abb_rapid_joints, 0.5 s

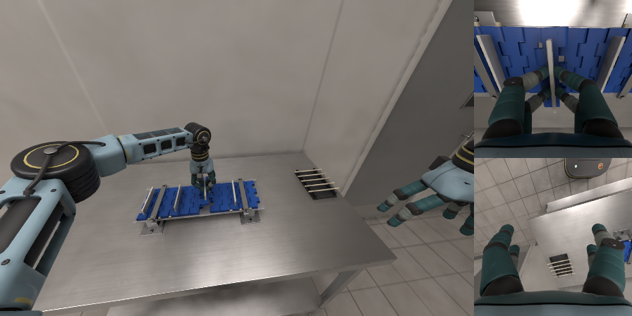R joints 112 75 -85 109 -76 112 127, 404 -351 277, 0 0 -100, 0 100 0, 112, tips 19 -66 131, 19 66 131, -19 66 131, -19 -66 131. L joints 103 32 -110 71 -75 82 141, 576 204 129, -1 1 -100, -26 96 1, 0, tips 19 6 131, 19 -10 131, -19 -7 131, -19 8 130. Torso joints 753. Base. Camera 143 11 572, 82 12 -56, 14 -99 0
T_ROB_R: MoveAbsJ [111.6,75.3,-85.5,109.1,-75.9,112.0,126.7], vmax, fine, tool0;
T_ROB_R: g_MoveTo 111.7;
T_ROB_R: Set_thumb [18.6,-65.9,131.2];
T_ROB_R: Set_index [18.6,65.7,131.2];
T_ROB_R: Set_middle [-18.6,65.7,131.2];
T_ROB_R: Set_ring [-18.6,-65.7,131.2];
T_ROB_L: MoveAbsJ [103.0,32.0,-109.8,70.7,-75.5,82.2,141.2], vmax, fine, tool0;
T_ROB_L: g_MoveTo 0.0;
T_ROB_L: Set_thumb [18.8,5.6,130.6];
T_ROB_L: Set_index [18.6,-10.0,130.8];
T_ROB_L: Set_middle [-18.6,-7.4,130.8];
T_ROB_L: Set_ring [-18.6,8.4,130.4];
Set_torso [753.3];
Set_base [0.0,0.0,0.0];

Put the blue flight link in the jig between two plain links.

T_ROB_R: MoveAbsJ [111.6,75.3,-85.4,109.0,-75.8,112.0,126.7], vmax, fine, tool0;
T_ROB_L: MoveAbsJ [100.6,31.5,-110.3,70.5,-76.5,79.2,141.5], vmax, fine, tool0;
T_ROB_L: Set_thumb [18.7,-14.4,119.6];
T_ROB_L: Set_index [18.6,19.4,112.1];
T_ROB_L: Set_middle [-18.6,22.6,111.0];
T_ROB_L: Set_ring [-18.6,-20.0,112.8];
Set_base [-0.2,0.1,0.0];
